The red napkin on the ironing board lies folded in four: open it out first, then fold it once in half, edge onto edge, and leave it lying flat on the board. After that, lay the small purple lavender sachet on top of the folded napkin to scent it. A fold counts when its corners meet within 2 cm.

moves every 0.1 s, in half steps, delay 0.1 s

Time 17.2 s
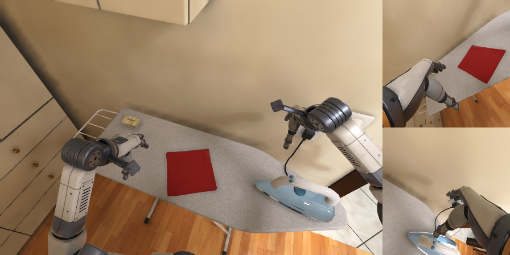C552 R583627346500600500536500593096t515488623i521606624m504606625r487607622l472604602e616605275 L459638324500600499465499406096t515512623i521394624m504394625r487393622l472396602e435634255

hold
Lm500502500
Li498500500m500519499r500511501l500502501
Li496500500m500544485r500542494l502524507
Li495500500m502554462r502563467l506554496
Lm502539457r503549448l507560468
Li498500500m502516470l505537455
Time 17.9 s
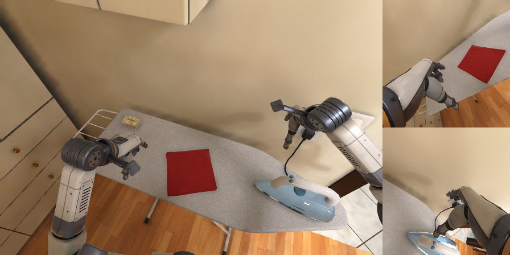C552 R583627346500600500536500593096t515488623i521606624m504606625r487607622l472604602e616605275 L459638324500600499465499406075t515512623i517395624m505448598r489451601l476440605e435634255

Ll501510466
Lm500501494
Lm500500496r500500498l500498495
Rm500498500 Lr500499496l501499497
Ri498500500m500481499r500489501l500498501
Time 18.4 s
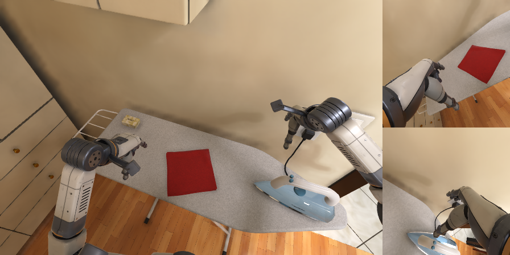C552 R583627346500600500536500593096t515488623i521606624m504606625r487607622l472604602e616605275 L459638324500600499465499406072t515512623i515394624m506456575r490460569l478461561e435634255

Ri496500500m500456485r500458494l502476507 Lr500500498l500500499
Ri495500500m502446462r502437467l506446496 Lr500500499
Rm502461457r503451448l507440468
Ri498500500m502484470l505463455
Rl501490466
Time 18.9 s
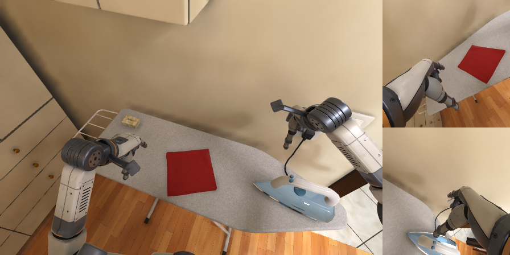C552 R583627345500600500536500593072t515488623i516604624m506545584r490540579l478540585e616605275 L459638324500600499465499406072t515512623i515394624m506456575r490460566l479461560e435634255

Rm500499494
Rt500501500i500499500m500500496r500501495l500501494 Lt500499500i500501500
Rt500512501i500489501 L509514502500496500500t500488502i500511502
Rt500515501i500487501 L520534507500490500500t500488501i500513501
Rt500514501i500485501 L529548510500484500500t500486501i500515501
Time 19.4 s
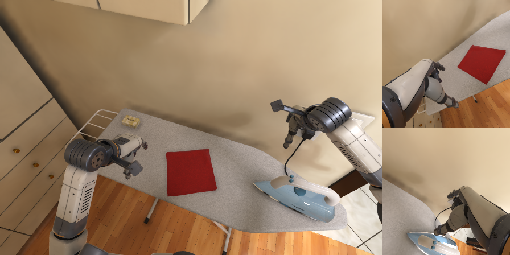C552 R583627345500600500536500593060t515495624i515597625m506544575r490540566l479539560e616605275 L460641324500600499467499406061t515505624i515402625m506456575r490460566l479461560e435634255

Rt500513500i500486500 L535554512501482499500t500489500i500512500
Rt500513500i500487500 L536556514503482500500t500488500i500512500
Rt500513500i500488500 L537558512503482500500t500488500i500512500
Rt500511500i500488500 L536558511501482499500t500489500i500512500
Rt500509500i500488500 L535556512501482499500t500491500i500512500
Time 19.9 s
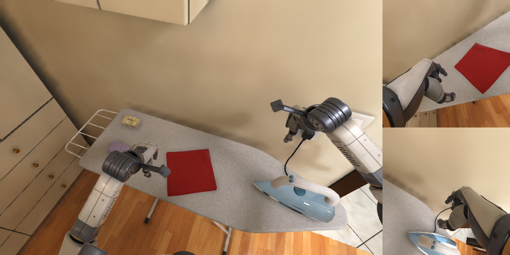C552 R583627346500600500536500593029t515516625i515576625m506544575r490540566l479539560e616605275 L470656328500600500483500401032t515486625i515423626m506456575r490460566l479461560e436637252

Rt500509500i500495500 L535556512501482499500t500491500i500505500
Rt500504500i500495500 L535556512501482499500t500490500i500505500e496486513
Rt500504500 L533558511500484500500t500498499i500505499e494484516
Rt500501500 L530560508500486500500t500495498i500511498m500500498r500500498l500500498e497484521
Rt500507498i500493498m500500498r500500499l500501499 L525560509501486499500t500497499i500503499m500500499r500500499l501500500
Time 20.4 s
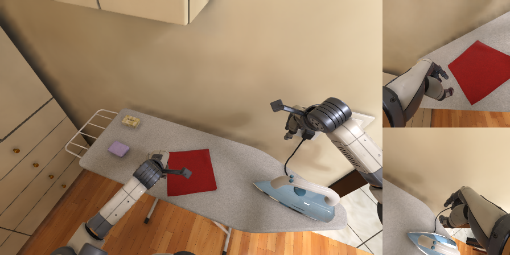C552 R583627346500600500536500593014t515526625i516566625m506544574r490540566l479539560e616605275 L479672331500600500500500400015t515475624i516434625m506456574r490460566l479461560e435635254

Rt500503499i500497499m500500499 L519558506501488499500t500492499i500505499m500500498r500500498l500500499
Rt500501500i500502500m500500501r499500500l501500500 L516550503500492500500t500501501i500498501m500500501r500500501l500500501
Ri499504501m500500501r500500501 L511542502500494500500t500497499i500504499m500500499r500500499l500500499
Rl500500501 L506526503t499503501i499496501m500500502r500500501l500500501
L503510500500498500500t500502501
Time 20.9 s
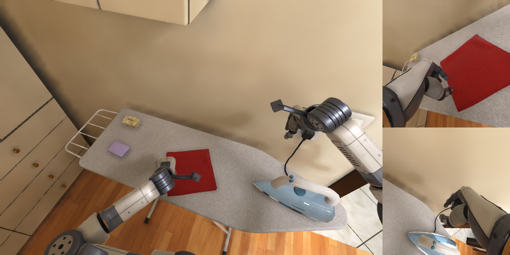C552 R583627346500600500536500593011t515528624i515565625m506544574r490540566l479539559e616605275 L483686333500600500509500400007t515470623i516439624m506456573r490460565l479461559e435632261

hold
L500500500
hold
L499510501
L500526503
L499534504
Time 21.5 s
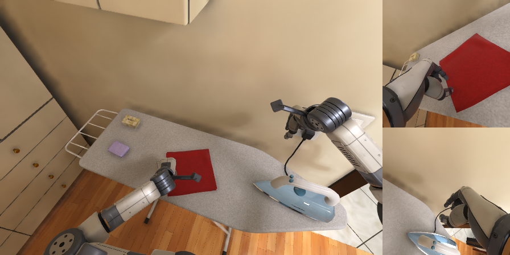C552 R583627345500600500536500593012t515528624i515566625m506544574r490540566l478539560e616605275 L483688333500600500509500400012t515473625i515435625m506456575r490460566l478461560e435631262

L499532504e501494511
L500522503e500496508
Le500498503
Lt500499500
Li500499500
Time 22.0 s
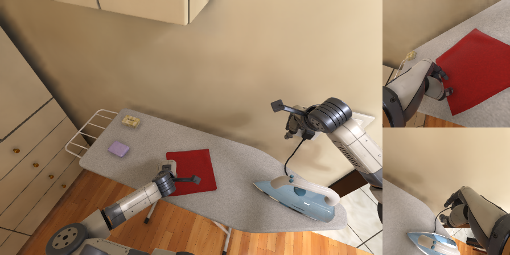C552 R583626345500600500536500593012t515528624i515566625m506544574r490540566l478539560e616605275 L483693334500600500509500400012t515473625i515435625m506456575r490460566l478461560e436630264

Lt501496500i500501500
Lt501493500i501504500
hold
L499506499t500493499i500505500
Lt501498499i500505500
Li500505500
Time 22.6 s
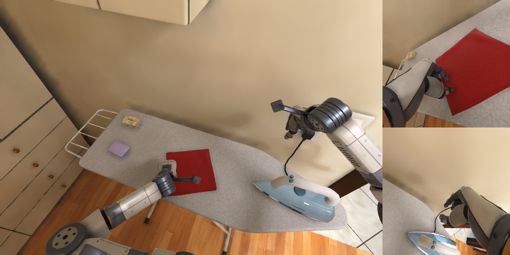C552 R583627345500600500536500593012t515528624i515566625m506544574r490540566l478539560e616605275 L483693333500600500509500400007t514470625i516439625m506456575r490460566l478461560e436630264

Li501505500
Li501506500
Li501507499
Li501508499
Li501507498
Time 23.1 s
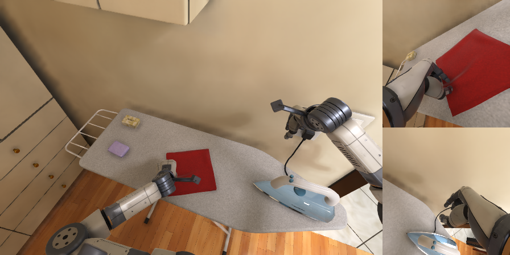C552 R583627345500600500536500593012t515528624i515566625m506544574r490540566l478539560e616605275 L483693334500600501509501400004t515469624i516444626m506456575r490460566l478461560e436630264

hold
Li501504499
hold
hold
Lt500497500m500500499
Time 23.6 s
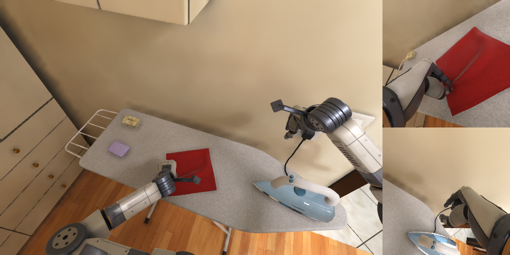C552 R583627345500600500536500593012t515528624i515566625m506544574r490540566l478539560e616605275 L483694334500600501509501400000t515468624i517452625m506456575r490460566l478461560e436630264

Lt501490498i501507497m500500497r500500498l501500498
Lt501484496i502512495r500500497
Li502513494m500500497l501500497
Lm500500497r500500497
Lt501485496i500514494m500500497r500500497l501500497
Lm500500497r500500497
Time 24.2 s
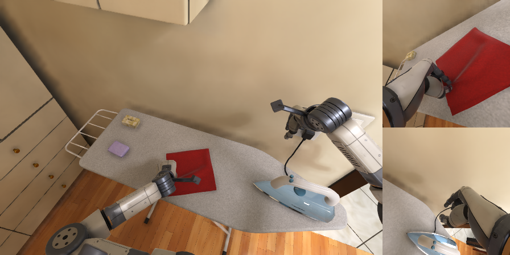C552 R583627345500600500536500593012t515528624i515566625m506544574r490540566l478539560e616605275 L483694333500600500509500400000t515466624i518452625m506456570r490460563l479461557e436630264

Lm500500497r500500497l500500498
Lt502484495i503515493m500500497r500500497l500500498
L499500499m500500497l500500498
L503480500m500500497r499499498l500499498
L508458500m500499498
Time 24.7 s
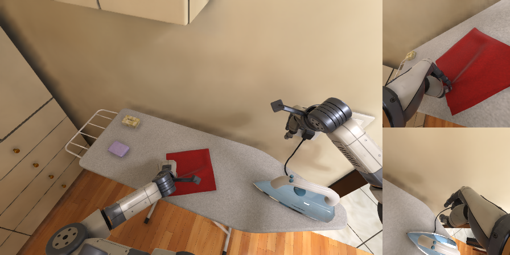C552 R583627345500600500536500593012t515528624i515566625m506544574r490540566l478539560e616605275 L483693333500600500509500400000t514465624i517452625m506456565r491460558l479461553e436630264

L511452499m500499498l500499499
L510460501r500498499l500499499
L504476501
Ll500499499
Lr500499499
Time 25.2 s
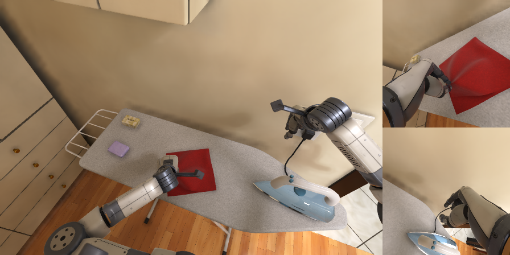C552 R583627346500600500536500593012t515528624i515566625m506544574r490540566l478539560e616605275 L486683334500600500509500400000t514465624i517452625m506455563r490458556l478459551e436629264

hold
hold
hold
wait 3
Le501512496
L499500501e507534490
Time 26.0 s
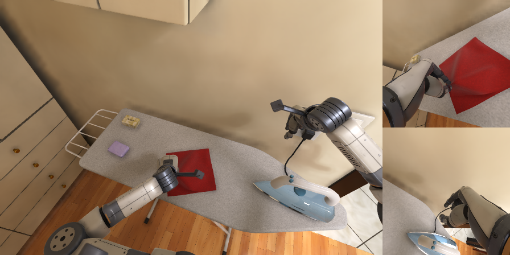C552 R583627346500600500536500593012t515528624i515566625m506544574r490540566l478539560e616605275 L485683334500600500509500400000t514465624i517452625m506455563r490457556l478458551e436630264

L499498501e513552485
Le518560483
L500500500503498500500e523564483
L499500501e529564486
Le536564487
